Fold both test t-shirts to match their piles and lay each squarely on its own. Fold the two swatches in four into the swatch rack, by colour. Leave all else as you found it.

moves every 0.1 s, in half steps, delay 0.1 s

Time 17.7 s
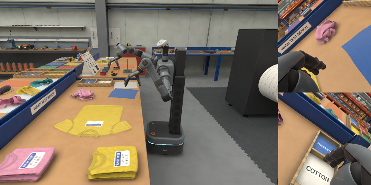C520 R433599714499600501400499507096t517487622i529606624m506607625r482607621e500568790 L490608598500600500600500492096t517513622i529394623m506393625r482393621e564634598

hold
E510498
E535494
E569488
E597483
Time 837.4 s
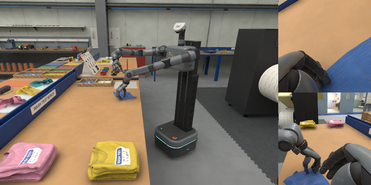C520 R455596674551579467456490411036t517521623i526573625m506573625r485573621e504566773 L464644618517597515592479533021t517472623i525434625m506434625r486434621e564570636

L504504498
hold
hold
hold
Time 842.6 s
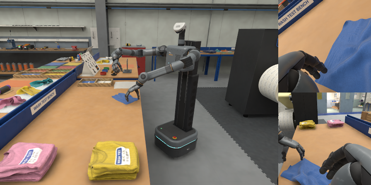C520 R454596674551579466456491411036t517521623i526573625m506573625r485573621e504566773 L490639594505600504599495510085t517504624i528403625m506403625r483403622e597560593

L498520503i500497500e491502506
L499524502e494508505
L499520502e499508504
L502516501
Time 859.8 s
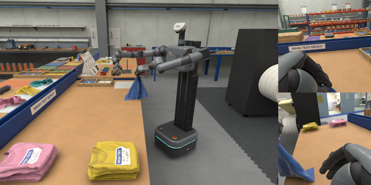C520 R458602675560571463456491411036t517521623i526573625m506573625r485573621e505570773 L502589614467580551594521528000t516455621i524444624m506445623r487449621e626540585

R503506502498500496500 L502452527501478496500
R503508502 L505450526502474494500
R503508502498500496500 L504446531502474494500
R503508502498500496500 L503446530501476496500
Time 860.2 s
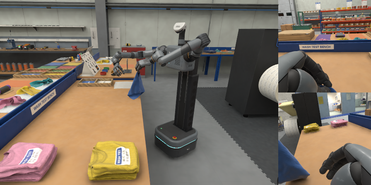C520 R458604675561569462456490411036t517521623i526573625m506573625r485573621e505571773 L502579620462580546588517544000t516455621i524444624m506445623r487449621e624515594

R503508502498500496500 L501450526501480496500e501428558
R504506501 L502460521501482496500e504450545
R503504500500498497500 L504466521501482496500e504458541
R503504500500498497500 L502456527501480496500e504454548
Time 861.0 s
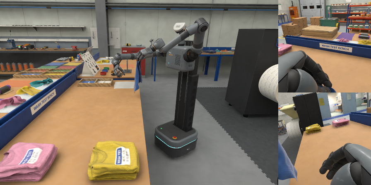C520 R460606676565565461456491411036t517521623i526573625m506573625r485573621e506574773 L503559631453581535571511569000t516455621i524444624m506445623r487449621e625489617

L499496502500498500500e498496506
L500500497e499500502
hold
hold
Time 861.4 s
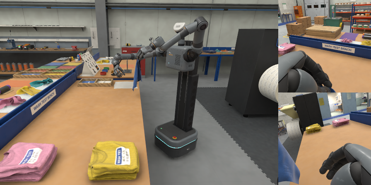C520 R460607676566565461456491410036t517521623i526573625m506573625r485573621e506574773 L503557632453581534569510572000t516455621i524444624m506445623r487449621e625488620

hold
hold
hold
hold
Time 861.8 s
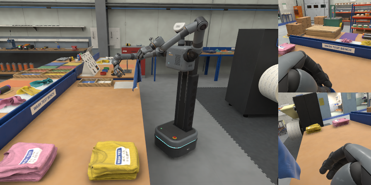C520 R460607676566565461456491410036t517521623i526573625m506573625r485573621e506574773 L503557632453582534569511571000t516455621i524444624m506445623r487449621e625488620

hold
R502500501
hold
hold
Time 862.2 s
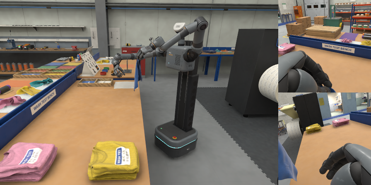C520 R460607676566565462456491410036t517521623i526573625m506573625r485573621e506574773 L503557632453581534569511571000t516455621i524444624m506445623r487449621e625488620

hold
hold
hold
hold
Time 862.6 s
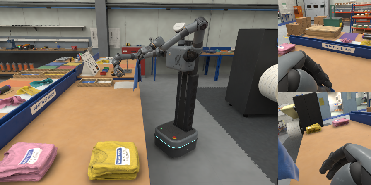C520 R460607676566565461456491410036t517521623i526573625m506573625r485573621e506574773 L503557632453581534569511571000t516455621i524444624m506445623r487449621e625488620

hold
hold
hold
hold
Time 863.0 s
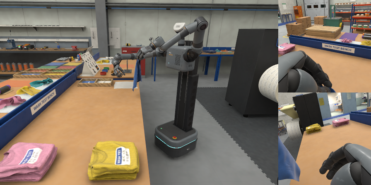C520 R460607676566565461456491410036t517521623i526573625m506573625r485573621e506574773 L503557632453581534569511571000t516455621i524444624m506445623r487449621e625488620

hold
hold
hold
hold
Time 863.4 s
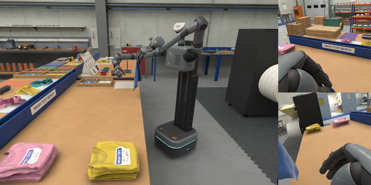C520 R460607676566565461456491410036t517521623i526573625m506573625r485573621e506574773 L503557632453581534569511571000t516455621i524444624m506445623r487449621e625488620

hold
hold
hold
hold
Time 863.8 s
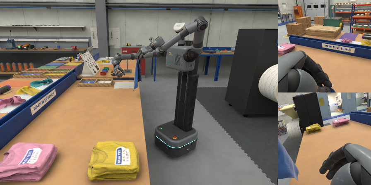C520 R460607676566565461456491410036t517521623i526573625m506573625r485573621e506574773 L503557632453581534569511571000t516455621i524444624m506445623r487449621e625488620

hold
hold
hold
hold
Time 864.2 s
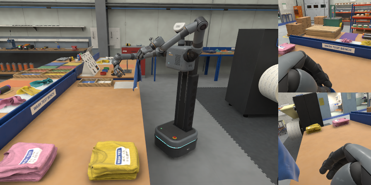C520 R460607676566565461456491410036t517521623i526573625m506573625r485573621e506574773 L503557632453581534569511571000t516455621i524444624m506445623r487449621e625488620

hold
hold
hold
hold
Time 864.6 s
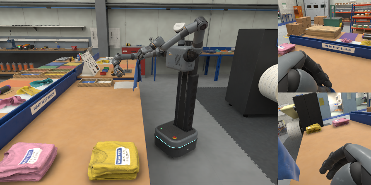C520 R460607676566565461456491410036t517521623i526573625m506573625r485573621e506574773 L503557632453581534569511571000t516455621i524444624m506445623r487449621e625488620

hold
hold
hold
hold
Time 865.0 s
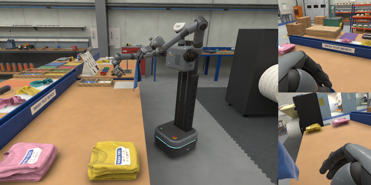C520 R460607676566565461456491410036t517521623i526573625m506573625r485573621e506574773 L503557632453581534569511571000t516455621i524444624m506445623r487449621e625488620

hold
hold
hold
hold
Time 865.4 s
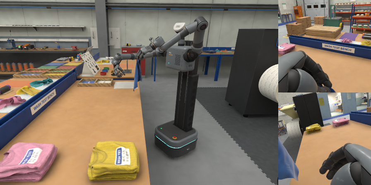C520 R460607676566565461456491410036t517521623i526573625m506573625r485573621e506574773 L503557632453581534569511571000t516455621i524444624m506445623r487449621e625488620

Le500512483
L499500502e504528458
Le504542445
Le503548442
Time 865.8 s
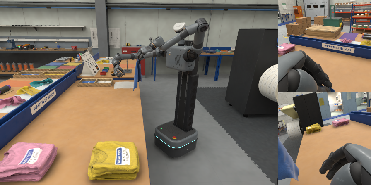C520 R460607676566565461456491410036t517521623i526573625m506573625r485573621e506574773 L503557633453582534569511571000t516455621i524444624m506445623r487449621e625491615

L501500498e501550446
Le500550450
Le499554454
Le496554459
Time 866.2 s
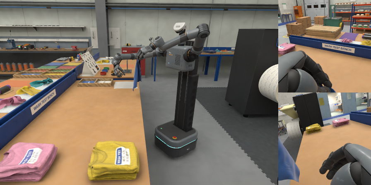C520 R460607676566565461456491410036t517521623i526573625m506573625r485573621e506574773 L503557632453582533569511572000t516455621i524444624m506445623r487449621e626501604

Le495552464
Le494552465
Le491554468
Le492554471
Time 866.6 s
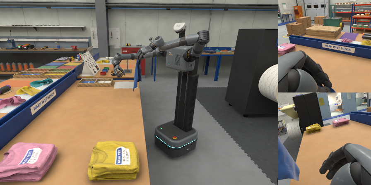C520 R460607676566565461456491410036t517521623i526573625m506573625r485573621e506574773 L503557632453582533569511572000t516455621i524444624m506445623r487449621e625513596

Le489556474
Le488558476
Le486558479
Le484562481
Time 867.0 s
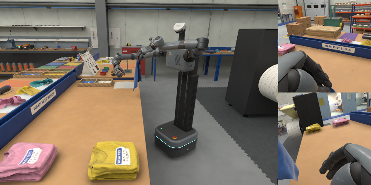C520 R460607676566565461456491410036t517521623i526573625m506573625r485573621e506574773 L503557632453582534569511571000t516454621i524444624m506445623r487449621e622525590

Le482564484
L500500500e486550489
Le494524495
hold
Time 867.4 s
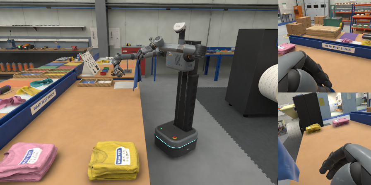C520 R460607676566565461456491410036t517521623i526573625m506573625r485573621e506574773 L503557632453582534569510571000t516454621i524444624m506445623r487449621e619537586

hold
hold
hold
hold
hold
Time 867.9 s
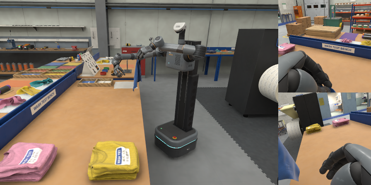C520 R460607676566565461456491410036t517521623i526573625m506573625r485573621e506574773 L503557632453581534569511571000t516454621i524444624m506445623r487449621e619538586

hold
hold
L502500501500504497500
L500500503498510496500
L502500504496518492500
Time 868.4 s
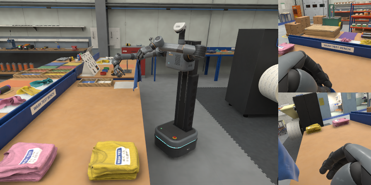C520 R460607676566565461456491410036t517521623i526573625m506573625r485573621e506574773 L503557632455582534571510570000t516454621i524444624m506445623r487449621e619538586

R498500499 L502500504493522490500
L504498505493524490500
R498502499 L502500507493524490500
L502500507493524490500
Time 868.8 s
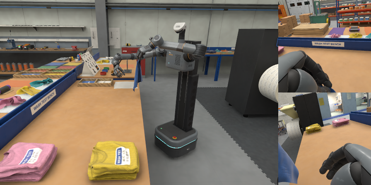C520 R460607676566565461456491410036t517521623i526573625m506573625r485573621e506574772 L504557633467587537582507557000t516454621i524444624m506445623r487449621e619536587

L502498507493524490500
R498500499 L504498505493524490500
L504500505493524490500
R500500497 L502502507493524490500
